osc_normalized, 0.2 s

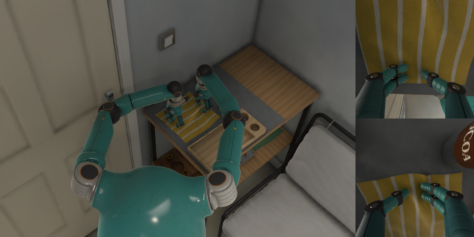R 663 -168 16, 0 0 -100, -74 -67 0, 23, tips 0 -20 144, 12 20 145, -12 21 145. L 556 -42 16, 1 0 -100, -74 -68 0, 25, tips 0 21 144, 12 -21 145, -12 -21 145. Base. Camera -665 -126 1604, 62 4 -79, 6 -100 1

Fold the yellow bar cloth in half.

[0.000, 0.000, 0.000, 0.000, 0.000, 0.000, 0.39, 0.000, 0.000, 0.000, 0.000, 0.012, 0.004, 0.000, 0.016, 0.004, 0.000, 0.000, 0.000, 0.000, 0.000, 0.000, 0.39, 0.000, 0.000, 0.000, 0.000, -0.008, 0.001, 0.000, -0.014, 0.005, 0.000, 0.000, 0.000]
